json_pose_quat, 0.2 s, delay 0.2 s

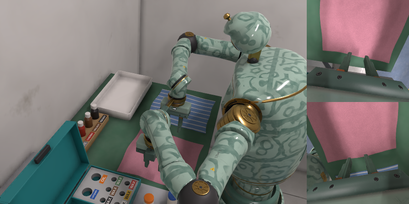R 359 110 61, -1 7 -100, 100 7 0, 38. L 348 328 62, 1 -8 -100, -100 -6 0, 38. Base. Camera 93 1003 869, 30 -75 -60, -91 -40 5
{"right": {"position": [0.359, 0.110, 0.061], "rotation": [0.028, -0.682, -0.731, -0.024], "gripper": 0.038}, "left": {"position": [0.348, 0.328, 0.062], "rotation": [0.025, 0.729, -0.683, 0.030], "gripper": 0.038}, "base": [0.000, 0.000, 0.000]}

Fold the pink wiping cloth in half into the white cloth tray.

{"right": {"position": [0.359, 0.110, 0.060]}, "left": {"position": [0.343, 0.330, 0.060], "rotation": [0.026, 0.729, -0.683, 0.025]}}
